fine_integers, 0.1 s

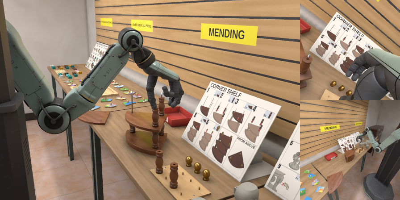R 118 -549 264, -1 -1 -100, 19 -98 0, 50, tips 19 22 149, 31 90 150, 8 91 150, -13 48 79. Base. Camera -853 -311 576, 94 -18 -29, -19 -98 0
11836,-54875,26388,31226,2959,-181,4967,1915,2161,14866,3066,9017,15007,832,9060,14998,-1330,4815,7933,0,0,0

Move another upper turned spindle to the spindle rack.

16305,-55055,27173,31112,3771,-47,4980,1927,2119,14867,3063,9021,15005,829,9063,14994,-1332,4865,7883,-2,1,2
